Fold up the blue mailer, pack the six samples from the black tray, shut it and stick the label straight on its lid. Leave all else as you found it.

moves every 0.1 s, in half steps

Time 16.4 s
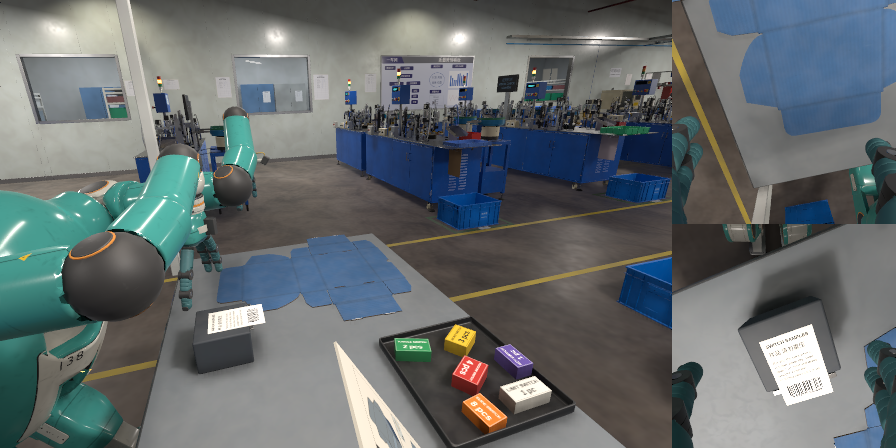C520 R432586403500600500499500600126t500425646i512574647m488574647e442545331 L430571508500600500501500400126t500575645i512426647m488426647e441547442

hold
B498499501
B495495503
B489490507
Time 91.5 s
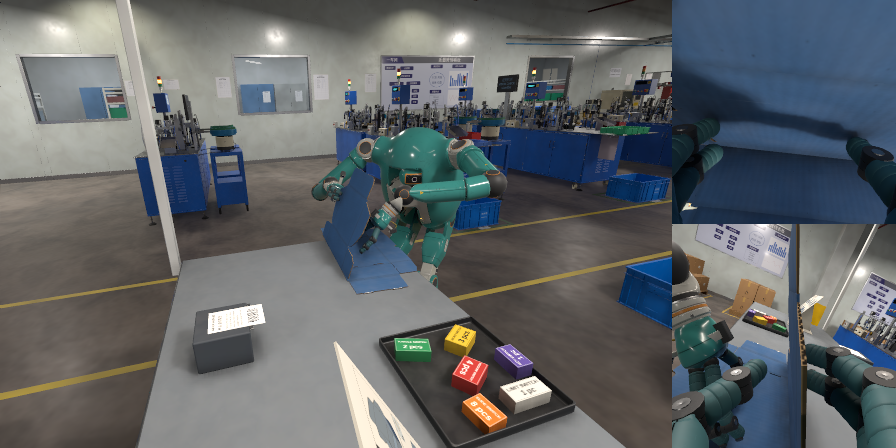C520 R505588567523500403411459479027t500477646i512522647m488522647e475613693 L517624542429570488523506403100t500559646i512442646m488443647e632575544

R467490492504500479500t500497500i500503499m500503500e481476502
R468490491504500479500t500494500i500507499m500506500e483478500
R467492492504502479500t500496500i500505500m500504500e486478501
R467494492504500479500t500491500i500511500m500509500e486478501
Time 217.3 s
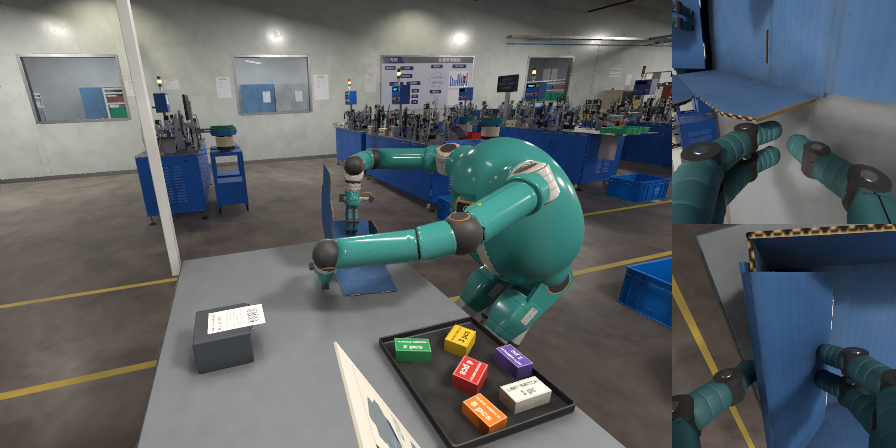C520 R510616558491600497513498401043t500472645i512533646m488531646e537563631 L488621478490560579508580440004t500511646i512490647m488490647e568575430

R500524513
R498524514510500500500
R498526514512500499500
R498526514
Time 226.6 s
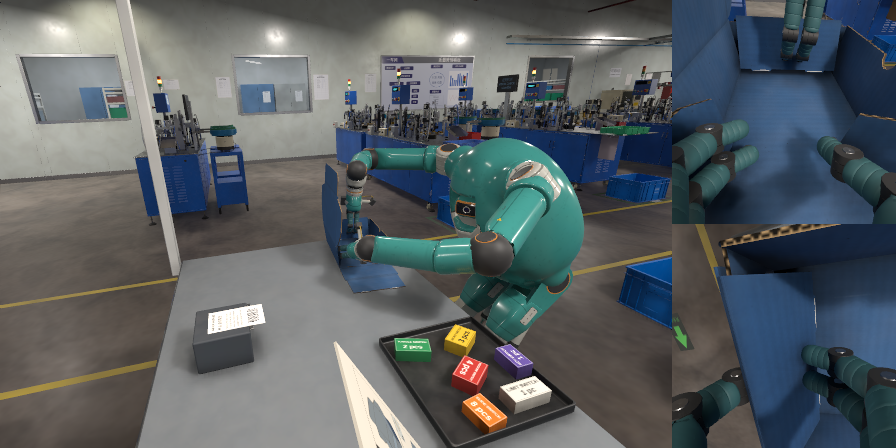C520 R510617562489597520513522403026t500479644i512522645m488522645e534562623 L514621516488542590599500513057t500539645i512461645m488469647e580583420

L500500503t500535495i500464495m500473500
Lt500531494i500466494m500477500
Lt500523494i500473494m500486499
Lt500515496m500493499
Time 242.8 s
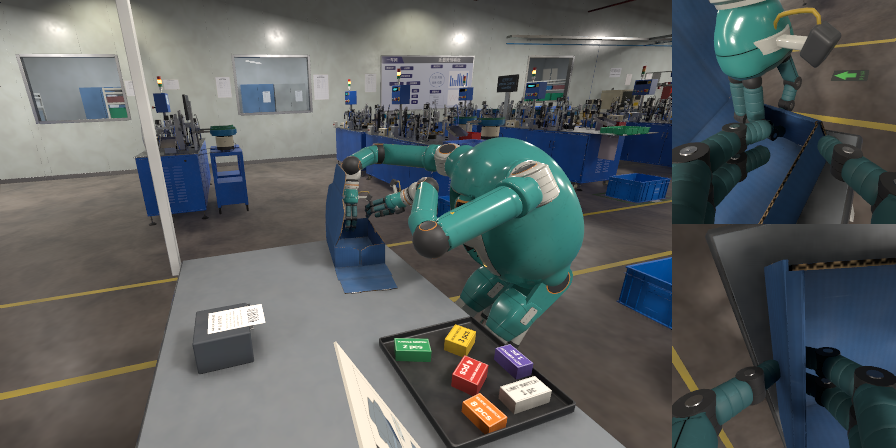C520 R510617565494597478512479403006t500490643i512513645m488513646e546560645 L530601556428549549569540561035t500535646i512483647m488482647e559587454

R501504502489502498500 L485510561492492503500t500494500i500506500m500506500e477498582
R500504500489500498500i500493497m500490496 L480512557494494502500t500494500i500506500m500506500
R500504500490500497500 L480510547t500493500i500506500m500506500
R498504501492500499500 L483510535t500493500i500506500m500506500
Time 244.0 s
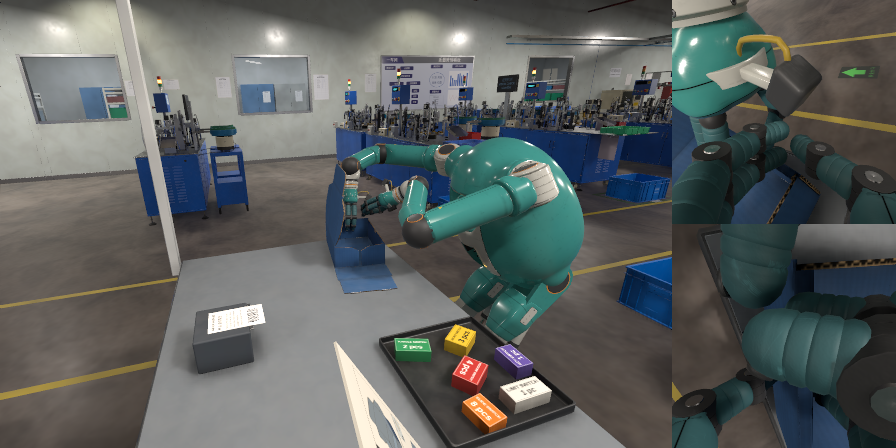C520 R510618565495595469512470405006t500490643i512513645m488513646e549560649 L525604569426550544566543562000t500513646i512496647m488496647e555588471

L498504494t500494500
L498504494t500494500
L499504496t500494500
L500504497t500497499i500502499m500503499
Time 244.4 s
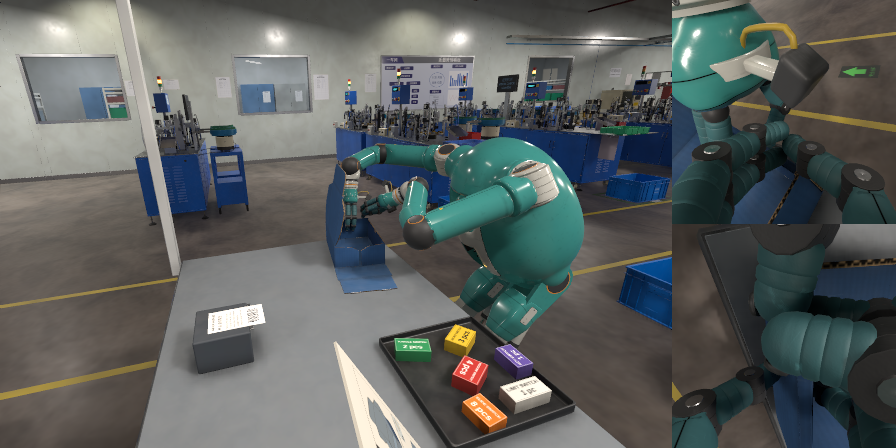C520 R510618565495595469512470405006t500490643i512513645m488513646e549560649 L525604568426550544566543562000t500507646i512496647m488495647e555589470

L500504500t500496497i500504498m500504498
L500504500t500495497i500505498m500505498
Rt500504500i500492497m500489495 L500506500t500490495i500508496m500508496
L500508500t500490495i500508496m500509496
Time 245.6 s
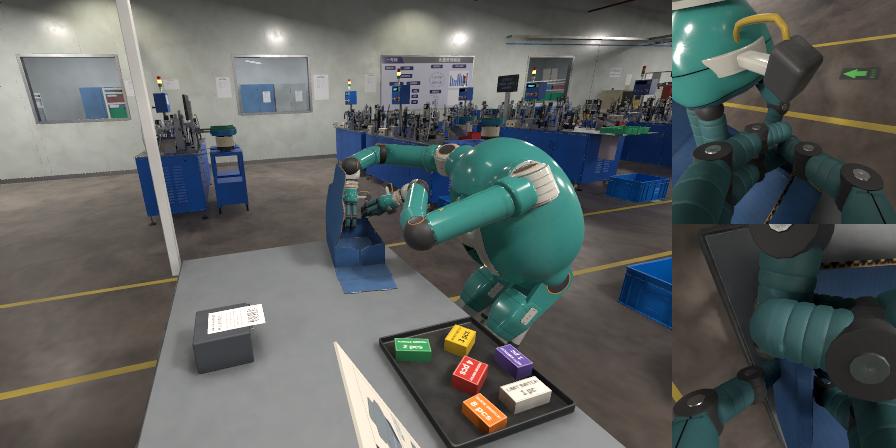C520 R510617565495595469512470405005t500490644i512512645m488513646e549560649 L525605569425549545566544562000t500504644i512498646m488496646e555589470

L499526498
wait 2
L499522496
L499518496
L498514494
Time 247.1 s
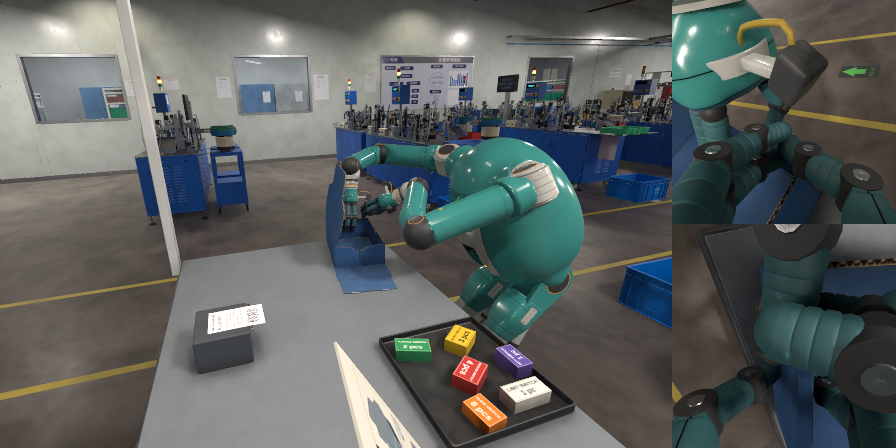C520 R510618565495595469512470405005t500490644i512512645m488513646e549560649 L525605568426550544566543562000t500504644i512498646m488498646e555589470

L496500495
L497502492
L497502492e498494491
L495502494
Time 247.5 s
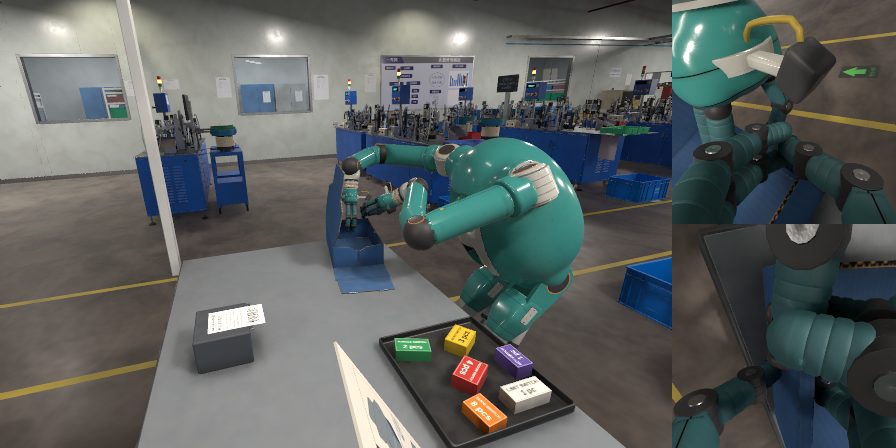C520 R510618565495595469512470405005t500490644i512513645m488513646e549560648 L525605567426550545566543562000t500504644i512498646m488499646e555588469

L496502495
hold
L498504497
hold
Rm500488495 L498506497
L498508497
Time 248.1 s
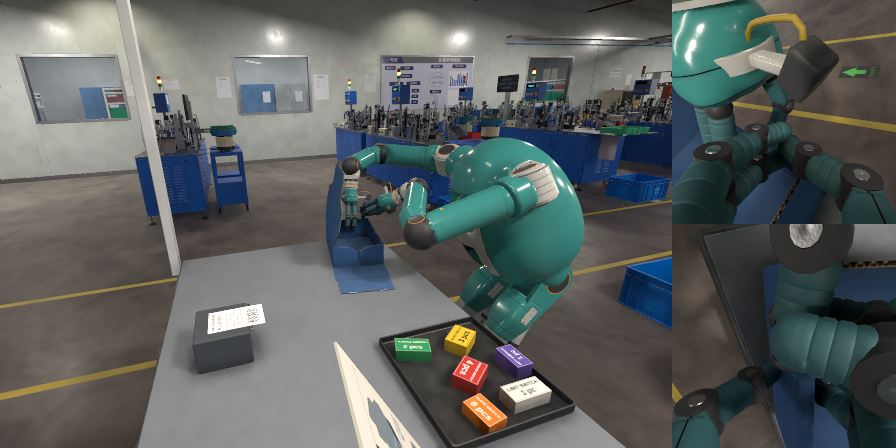C520 R510618565495595469512470405005t500490644i512513645m488513646e549560648 L524605567426550545566543562000t500504644i512498646m488499646e555588468

L498512497
L498514497
L498516497
L496520495
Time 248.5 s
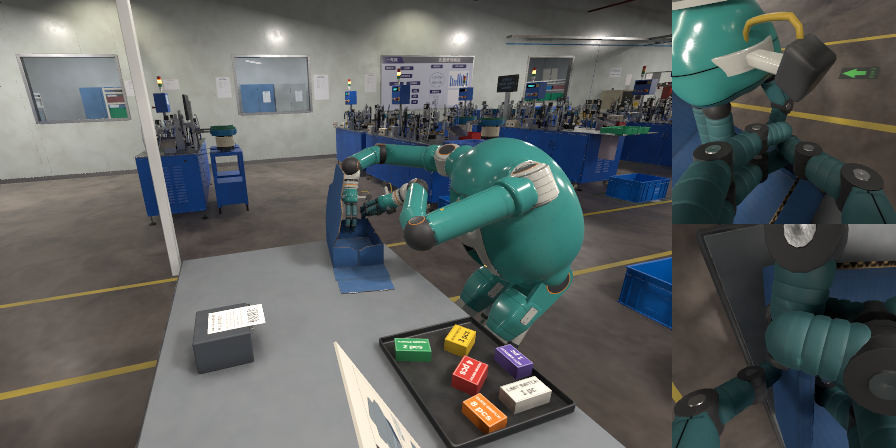C520 R510618565495595469512470405005t500490644i512513645m488513646e549560648 L525605567426549545566543562000t500504644i512498646m488498646e555589468

L496522495
L496526495
L496530495
L497532492498498497500
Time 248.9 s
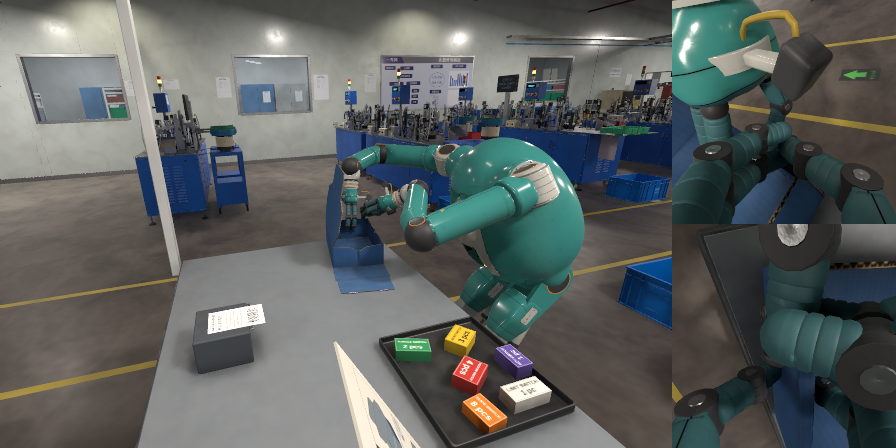C520 R510618565495595469512470405005t500490644i512513645m488513646e549560648 L525605568425548546566544562000t500504644i512498646m488497646e556590468

hold
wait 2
R500502503t500510496i500487494m500484492 L495532494t500486492i500512494m500513494
Rt500516492i500482491m500479489 L494532495t500481488i500517491m500518491
L495532496t500481488
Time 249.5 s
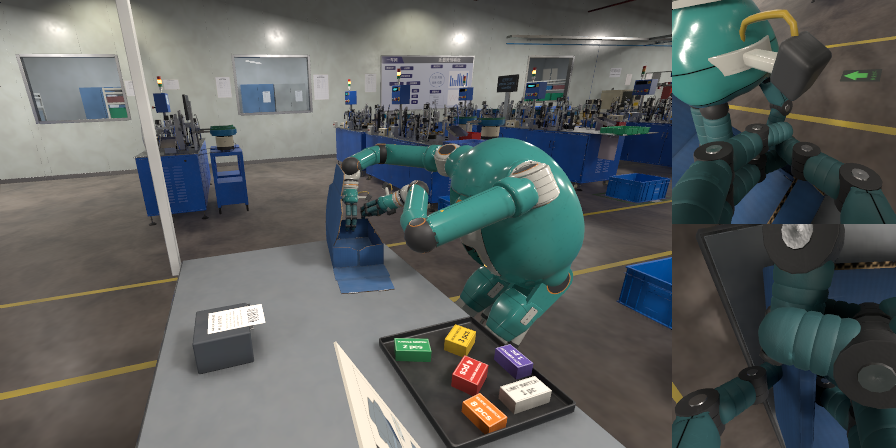C520 R510618565495595469512470405004t500491644i512512645m488512646e549561649 L525606568425547546565544562000t500502643i512499645m488497645e556590468

R498502504t500516492i500480490m500477488 L496532498
L496530498i500516491
R499500506 L496530498
L497528500
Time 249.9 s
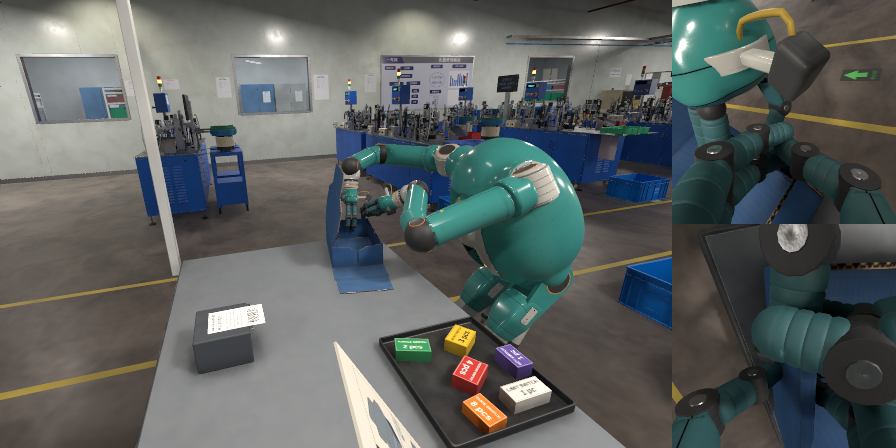C520 R510618565495595469512470405003t500491643i512512645m488512645e549560649 L524606568425548545565544562000t500501642i512499645m488497645e556590469

R499502506 L497528500
hold
L496524495m500517491
hold
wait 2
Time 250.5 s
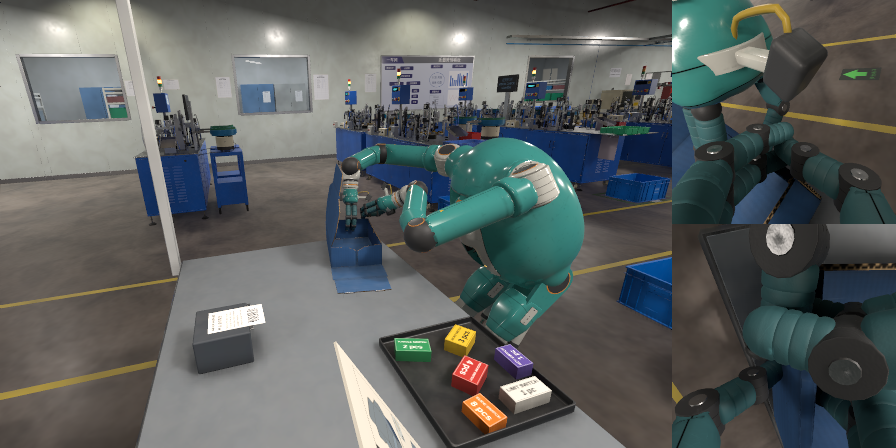C520 R510618565495595469512470405003t500492643i512512645m488512645e549560649 L524607569425548545566544562000t500501642i512499645m488498645e556590470

L498516494
L498510494e500494497
L498506494
L498500494
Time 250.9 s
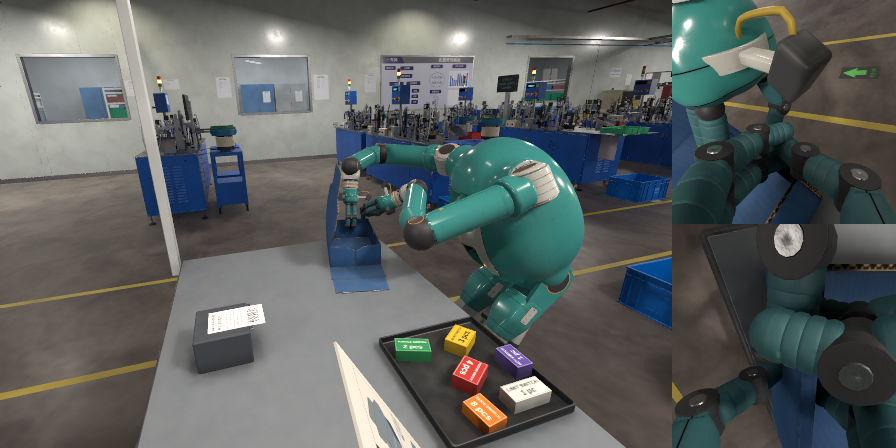C520 R510618566495595469512470405003t500491643i512512645m488512645e549560649 L524606569426549545566543561000t500501642i512499645m488499645e555589470

L499496496
L498492497
L499494498
hold
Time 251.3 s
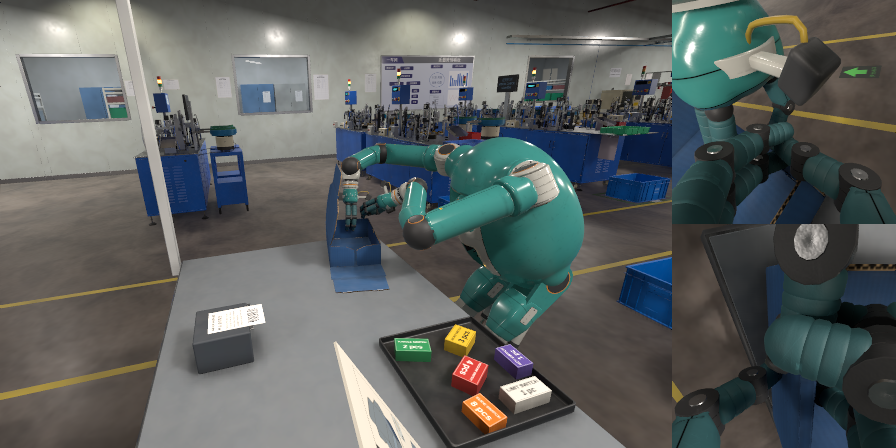C520 R510618566495595469512470405003t500491644i512512645m488511645e549560649 L524605568426550544566543562000t500501642i512499645m488499645e555588470

hold
L500500500
hold
L500498500
L500494497
L501492494
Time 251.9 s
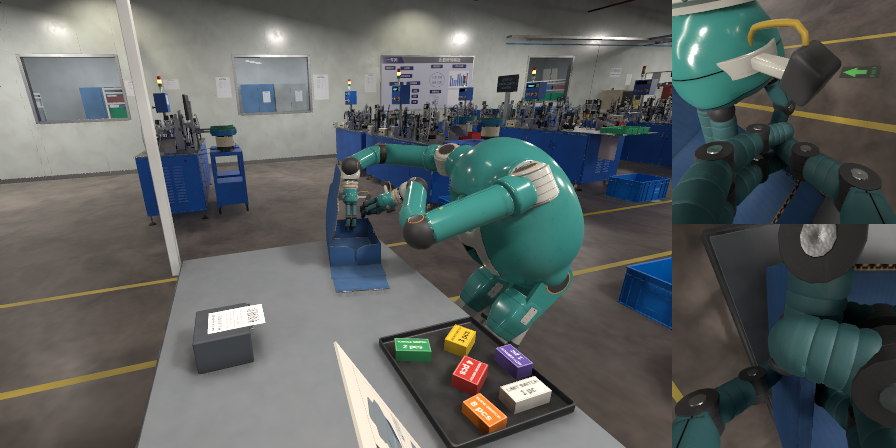C520 R510618566495595469512470405003t500491644i512512645m488511645e549560649 L524604568426550544566543562000t500501642i512499645m488499645e555588469

Rt500515493i500480490 L500496493
L498500491
L497502490
L498502491
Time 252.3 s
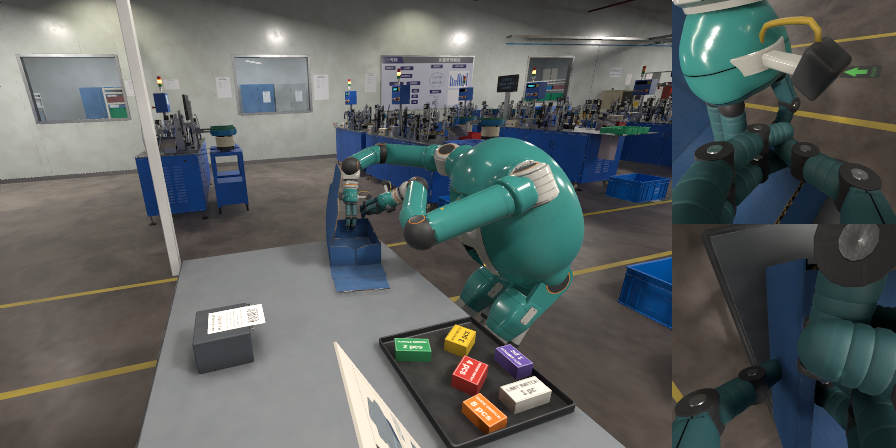C520 R510618566495595469512470405003t500491644i512512645m488511645e549560649 L524604566426550544566543562000t500501642i512499645m488499645e555588468

hold
L500500500
hold
hold
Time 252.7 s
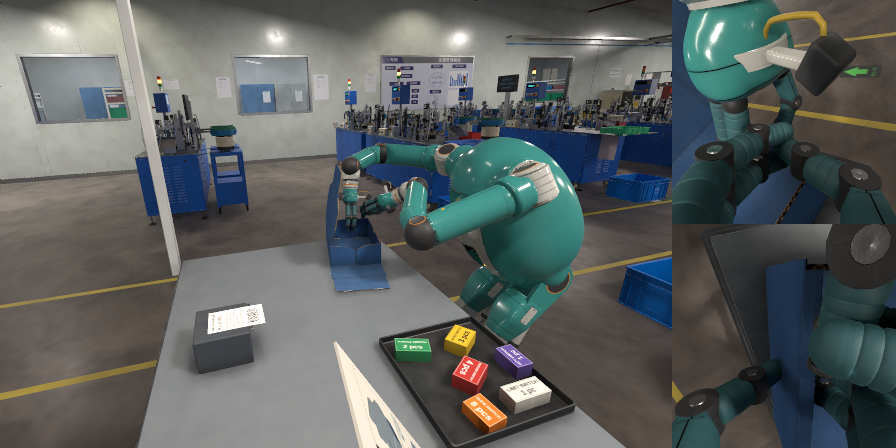C520 R510618566495595469512470405003t500491644i512512645m488511645e549560649 L524604565426550544566543562000t500501642i512499645m488499645e555588467

Rt500510496i500484492m500482491
Rt500507498i500486494m500484493
R499504498t500506498i500489495m500487494
Rt500505498i500490496m500489495
Rt500504499i500491497m500491496
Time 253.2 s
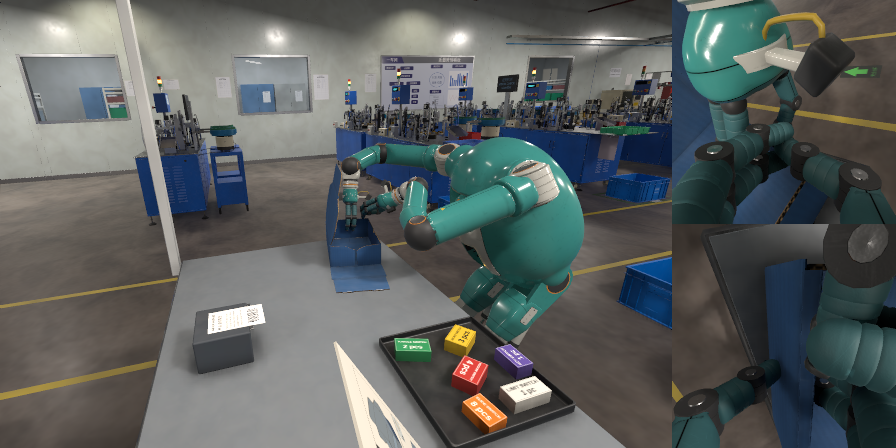C520 R510618566495595469512470405004t500490644i512512645m488511645e549560649 L524604565426550544566543562000t500501642i512499645m488499645e555588467

Ri500492497m500492497
Rt500503499i500493497
Ri500494497m500493497
hold
Rt500503500i500494498 L498502501
L498504501
L500506500
Ri500495498m500494498 L500506500
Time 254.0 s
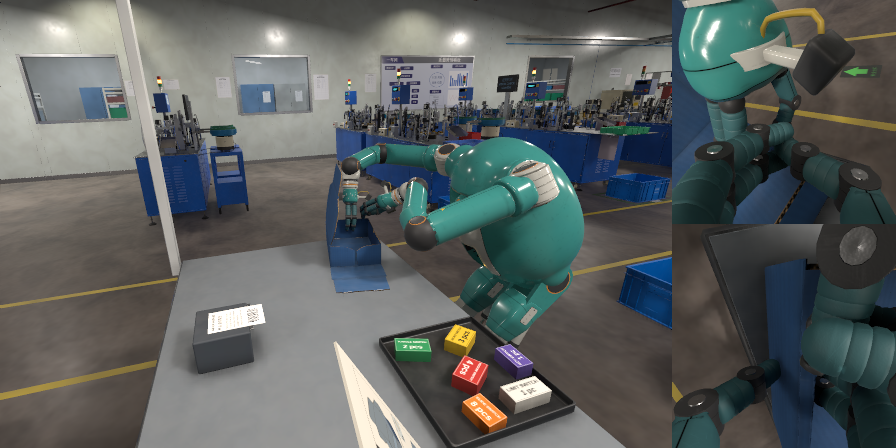C520 R510618566495595469512470405005t500490645i512512646m488512646e549560649 L524604566426550544566543562000t500501642i512499645m488499645e556588467

L500506500
L498506501t500484490i500517491m500517492
L498508501t500488493i500514494m500514494
L498508501t500492496i500511496m500511496e497498500
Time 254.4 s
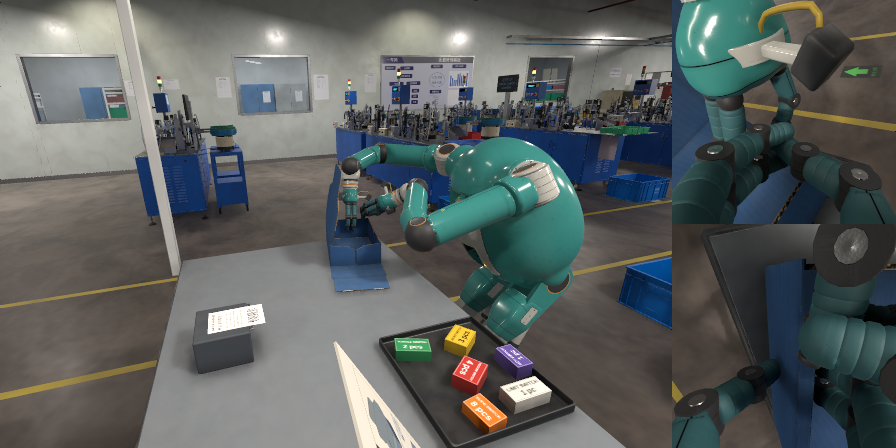C520 R510618566495595469512470405005t500489645i512512645m488512646e549560649 L524605566425550544566543562000t500502643i512500645m488499645e556589467

L498510501t500495498i500508497m500508497e499498498
L498510501t500499499i500504498m500505498
L498512501t500499500i500503499m500504499
L500512500
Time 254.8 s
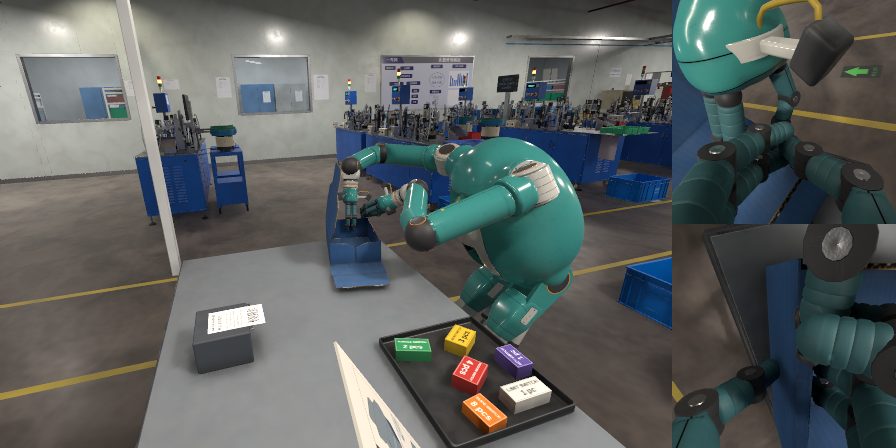C520 R510618566495595469512470405005t500489645i512512645m488511646e549560649 L524606566425550544566543562000t500505644i512499646m488498646e556589467

L498512501t500498499
L498514501i500504498
L498516501
L498518501
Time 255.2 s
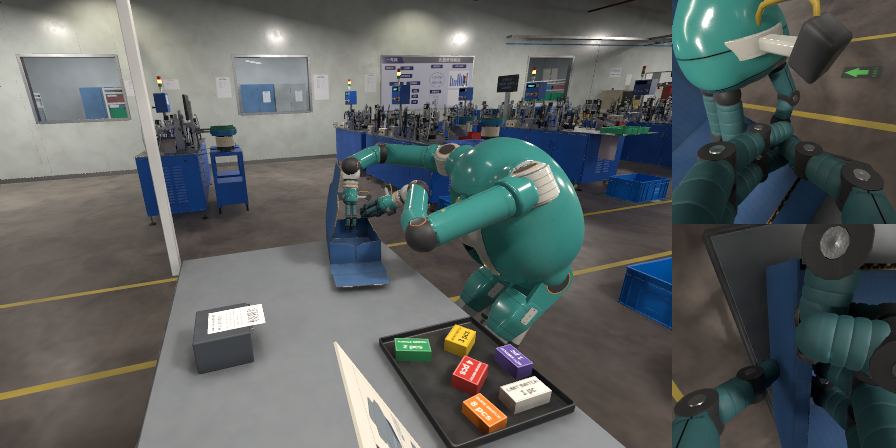C520 R510618566495595469512470405005t500489645i512512645m488511646e549560649 L524606566425549545565544562000t500504644i512499647m488498647e556589467

hold
L497520500
L497522500
L497524500
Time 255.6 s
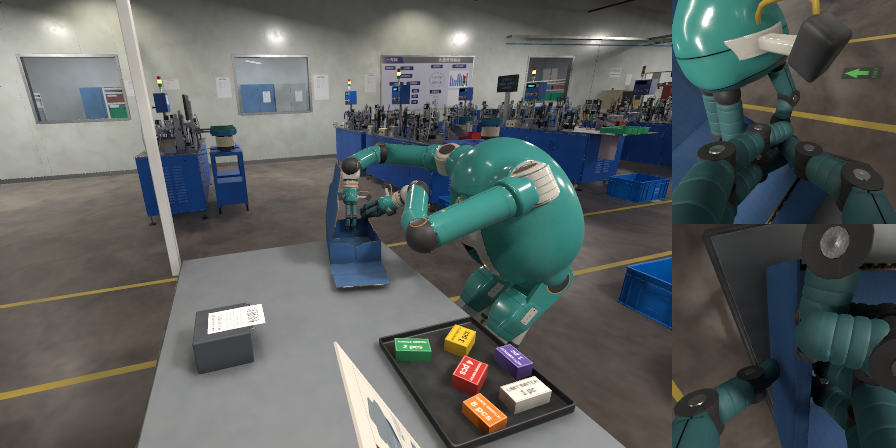C520 R510618566495595469512470405005t500489645i512512645m488511646e549560649 L524606565425548545565544562000t500504644i512499646m488498647e556590466

L498526501
L497528502
L496528501
L497528500
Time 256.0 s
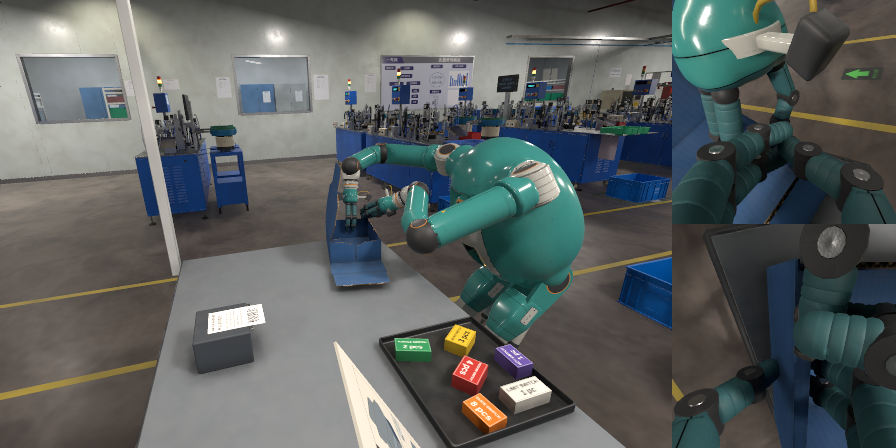C520 R510618566495595469512470405006t500489645i512512645m488512646e549560649 L524606566425548545565544562000t500503643i512499647m488497647e556590467

L496530498
L497532500
hold
hold
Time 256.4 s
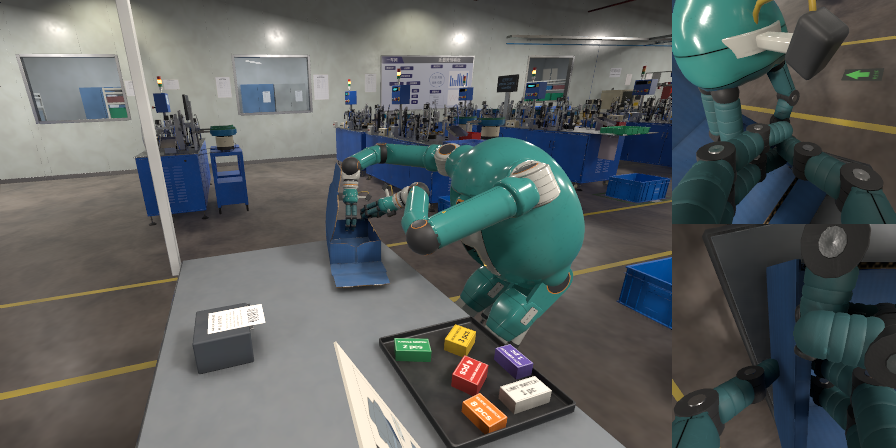C520 R510618566495595469512470405006t500489645i512512645m488512646e549560649 L524606566424547545565544562000t500503643i512498647m488497647e557591466

R499504496t500509496i500490496m500489495 L496524498
Rt500517491i500484492m500483491 L496516498
R501506494t500521489i500481491m500480490 L496506498e496490498
R501506494m500480490 L496498498
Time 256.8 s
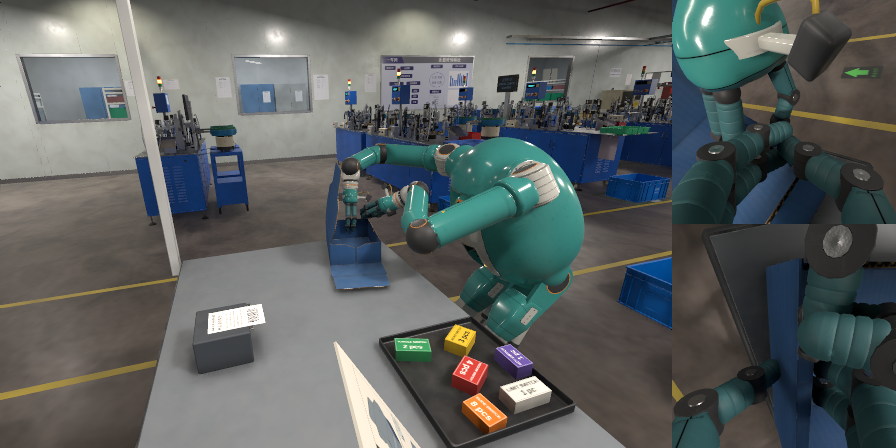C520 R510618566495595469512470405004t500490644i512511645m488511645e549560649 L524606565425549545565543562000t500504643i512499647m488497647e556590466

R501506494 L496492498
R500506493 L497484500
R501506494t500519490 L499488498
Lt500499500i500499499m500500499
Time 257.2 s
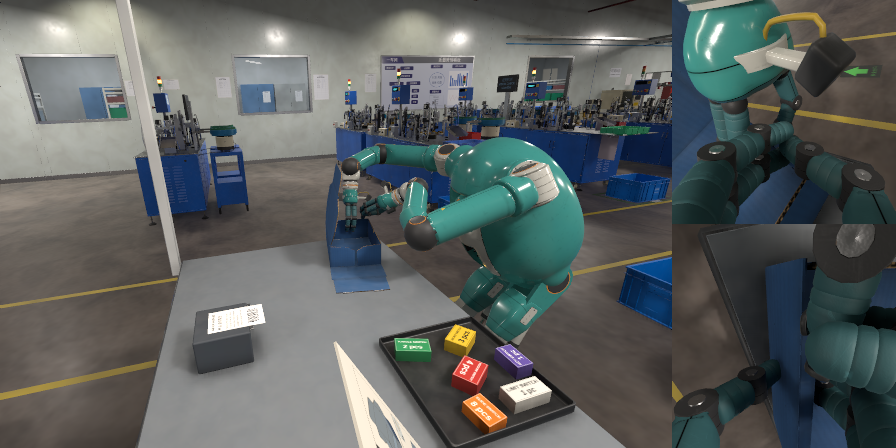C520 R510618565495595469512470405004t500490644i512512645m488511645e549560649 L524604565426550544566543562000t500505644i512499646m488499646e555588466

Li500500499
Lt500498500
Lt500496498i500504498m500503498
Lt500495498m500504498
hold
Lt500494497i500506497m500506497
hold
Lt500494497
Lt500493496i500507496m500507496
Lt500492496i500508496m500508496
Lt500490495i500509496m500509496
Lt500489494i500510495m500510495
L500500497
L502498486502498499500
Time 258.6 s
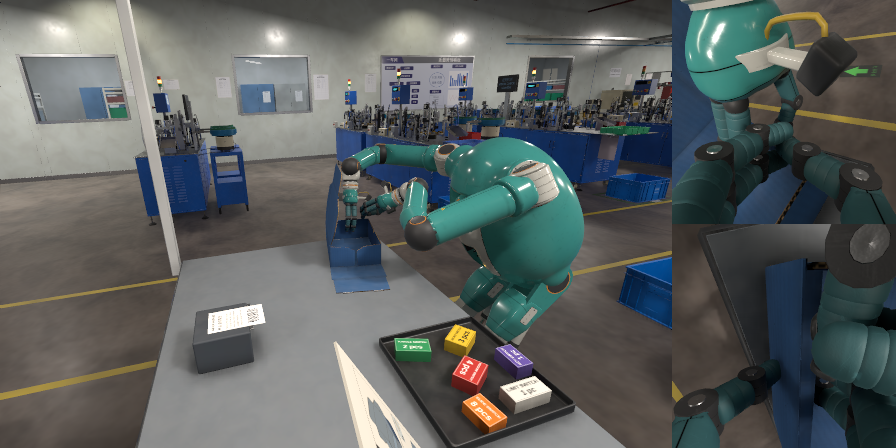C520 R510618565495595469512470405004t500490644i512512645m488511645e549560649 L524604565426550544566543562000t500502643i512499645m488499646e555588466

L505494474504494499500t500489494i500510495
L507490462506492498500t500488493i500511494m500511494e506500471
L505486456506490498500t500487493i500512494m500512494e506498468
R500506497 L501484457507488500500t500486492i500512493m500512493e507500472
